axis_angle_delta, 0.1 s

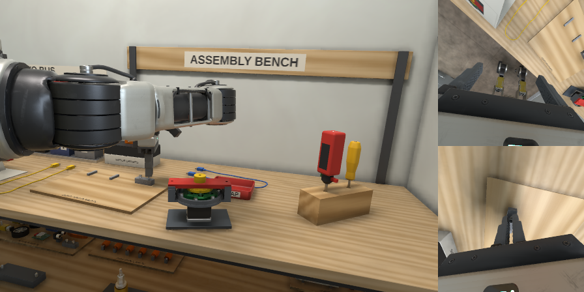R 497 -306 900, 0 0 -100, -99 15 0, 8. L 455 98 1138, 0 0 -100, 0 -100 0, 110. Base. Camera -356 -295 1176, 94 -26 -22, -25 -97 5

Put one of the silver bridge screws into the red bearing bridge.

right position: 0.1 0.1 1.1; gripper: 0.0
base: 0.0 0.0 0.0
